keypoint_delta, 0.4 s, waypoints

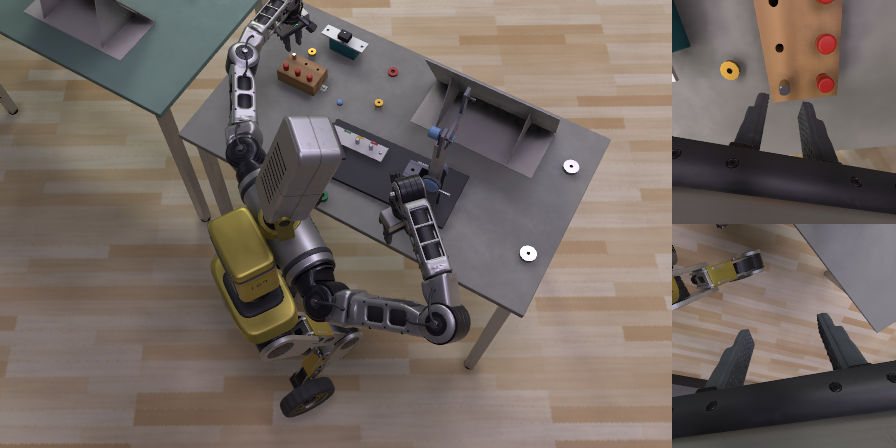R 143 1492 712, 0 100 0, 88 0 47, 66. L -156 1708 1487, 0 100 0, -78 0 -63, 32. Base. Camera 1826, -1 90 44, 100 1 0

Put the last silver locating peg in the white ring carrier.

R500500500 L499554497501500502501500502 B500500500
